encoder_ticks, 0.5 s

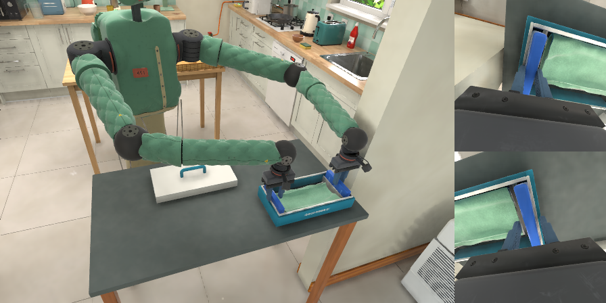R joints 80 2 -86 65 79 -88 76, 874 209 79, 0 0 -100, -22 -97 0, 39. L joints 78 49 -82 70 83 -86 8, 936 497 78, 0 0 -100, -21 -98 0, 21. Torso joints 722. Base. Camera 1418 -381 876, -66 44 -61, 52 85 4
2954,2071,1066,2793,2943,1044,2914,39,2932,2609,1120,2841,2987,1071,2136,21,722,0,0,2048

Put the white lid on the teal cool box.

2954,2072,1066,2794,2943,1043,2914,42,2932,2609,1120,2842,2986,1071,2138,42,722,0,0,2048
